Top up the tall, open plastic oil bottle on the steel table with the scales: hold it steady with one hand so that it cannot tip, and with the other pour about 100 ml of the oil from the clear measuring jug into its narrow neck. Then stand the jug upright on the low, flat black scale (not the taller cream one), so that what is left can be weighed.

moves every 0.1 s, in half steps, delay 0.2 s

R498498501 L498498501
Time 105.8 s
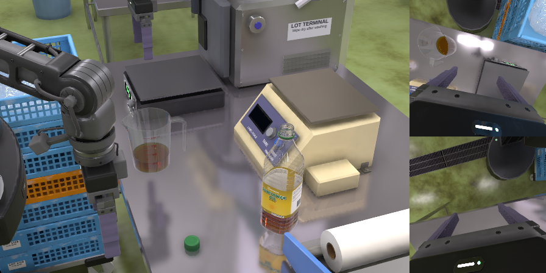C533 R456658424500600500469500595110e378578453 L455658608500600500468500595110e374584582

hold
R499500503
R503502507504504498500
R509502511508506499500
R516506517514510498500
R523510525519514499500
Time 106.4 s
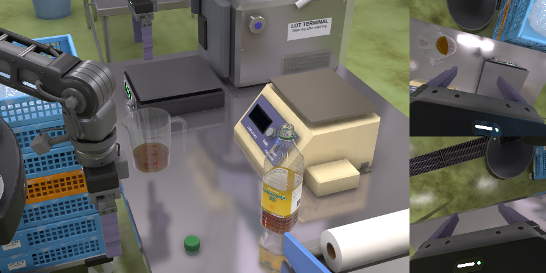C533 R457658425500600502470498595110e378578453 L455658608500600500468500595110e375584582

R529512529523518499500
R532512532525520498500
R532512532526522500500
R532510532528522500500
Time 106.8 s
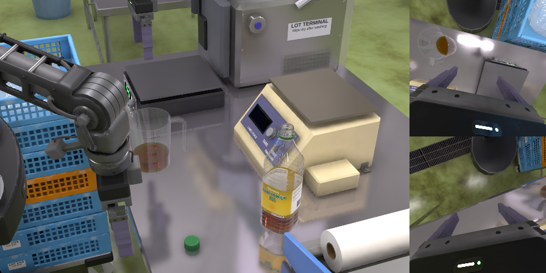C533 R463661430502598517482483597110e383580449 L455658608500600500468500595110e375584582

R533510534529522501500
R531510535528524504500
R531510535526524505500
R531510533526522505500
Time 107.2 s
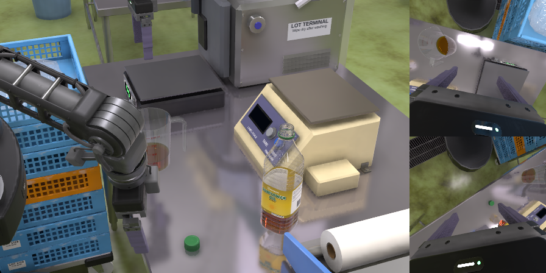C533 R471664438505593537499463593110e390584445 L455658608500600500468500595110e374584582

R530510531526522507500
R530510531526524507500
R532510530526524507500
R531508528526522507500
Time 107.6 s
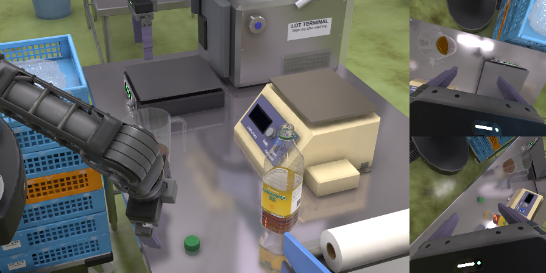C533 R479666445508584554517446582110e397588441 L455658608500600500468500595110e374584582

R529508529525522509500
R529508529526522511500
R532508530526522511500 L496500502
R531508528524522512500
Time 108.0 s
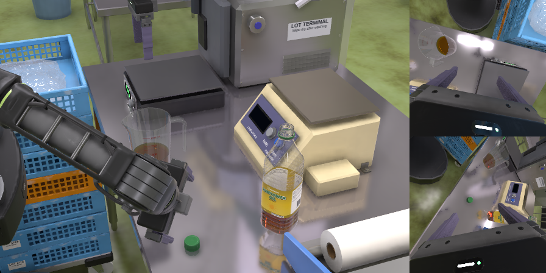C533 R486669451513573568535433565110e402592437 L455658608500600500468500595110e374584582

R528506527524522512500
R528506527526522511500
R528508527525520514500
R529508525525520514500
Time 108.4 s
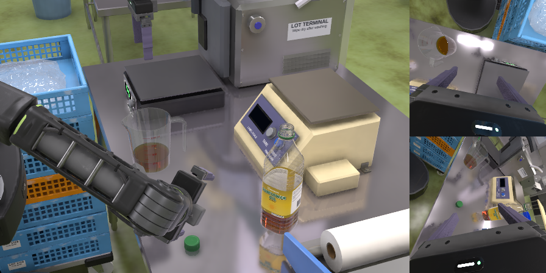C533 R493671457519560578551426544110e407597434 L455658608500600500468500595110e374584582

R529506525525520514500
R528506526526520515500
R528506526524520516500
R529506525524520516500
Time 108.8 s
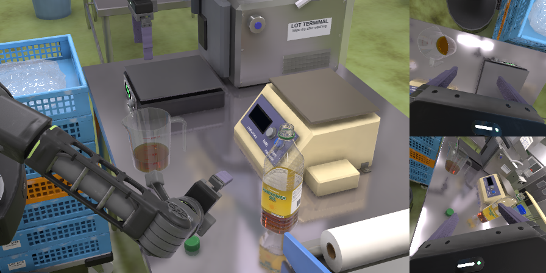C533 R501673463525546585565427521110e412603432 L455658608500600500468500595110e374584582

R529506525524520516500
R529506525524520516500
R528506526524518516500
R527508524526518517500
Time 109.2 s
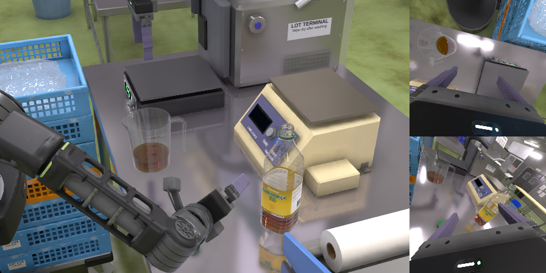C533 R508675468533534588575434497110e415608430 L455658608500600500468500595110e374584582

R528508521525518518500
R528506521525518518500
R529506523525518518500
R528506521525516518500
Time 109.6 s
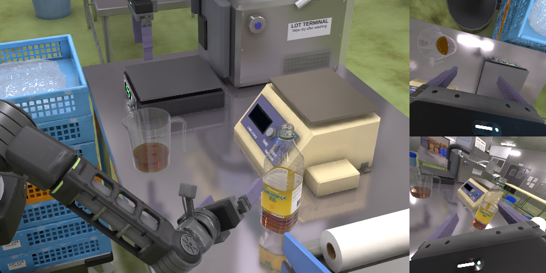C533 R515677473541522588582448475110e419613429 L455658607500600500468500595110e374584582

R528506521525516518500
R528508521525516518500
R526506522525516518500e508524493
R525506520525516520500
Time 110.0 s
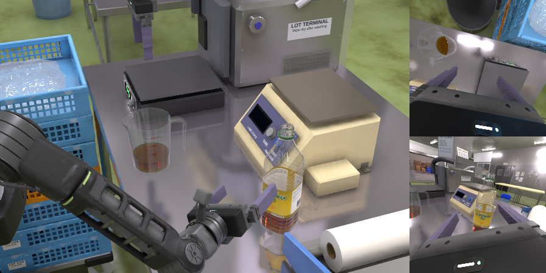C533 R522679478550511586584467456110e422618429 L455658608500600500468500595110e374584582

R524506516525516518500
R522504517521514515500
R517504515516510513500
R511502511513506510500
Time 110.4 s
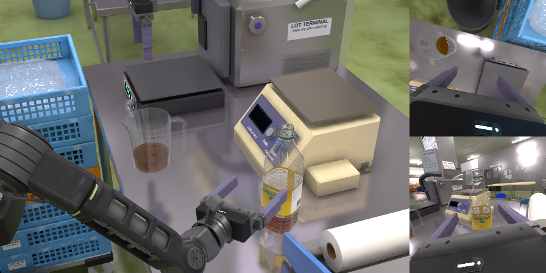C533 R528681482558503581581489442110e424622428 L455658608500600500468500595110e374584582

R505500507509504505500
R503500503503504503500
R501498502
hold
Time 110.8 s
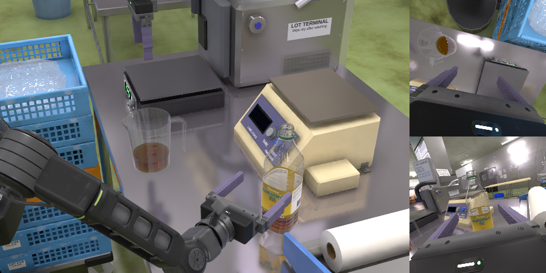C533 R530682483562500578578500438110e425625428 L455658608500600500468500595110e374584582

hold
hold
hold
hold
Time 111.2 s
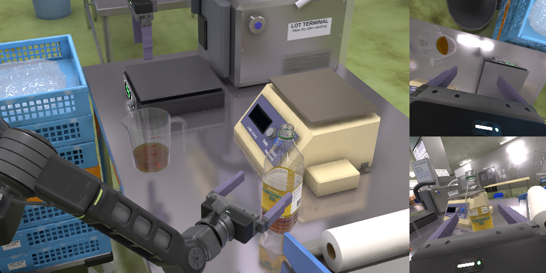C533 R531682484563501578578500437110e425625428 L455658608500600500468500595110e374584582

R494496502
hold
hold
hold
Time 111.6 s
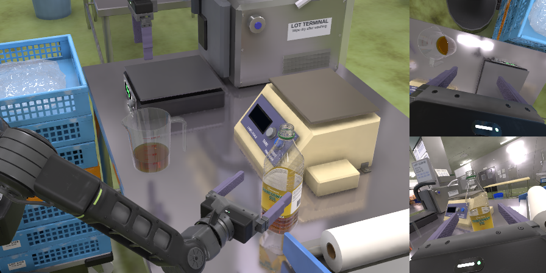C533 R530682484563501578578500437110e425624428 L455658608500600500468500595110e374584582

R499496503
R502496506
R507498512
R513500521
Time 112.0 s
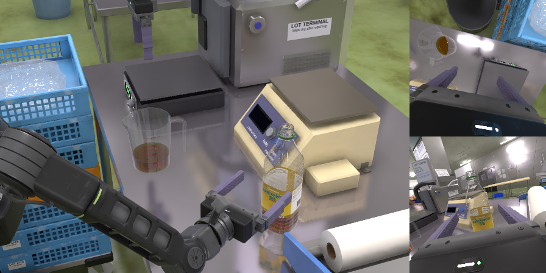C533 R530682484563501578578500437110e425624428 L455658608500600500468500595110e374584582

R520498529
R524498533
R524498533
R524498533
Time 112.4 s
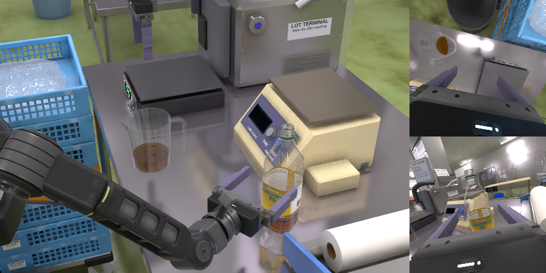C533 R534682488562500578578500438110e427626430 L455658608500600500468500595110e374584582

R524498533
R522498534501500497495
R520498529
R516498524500500500500
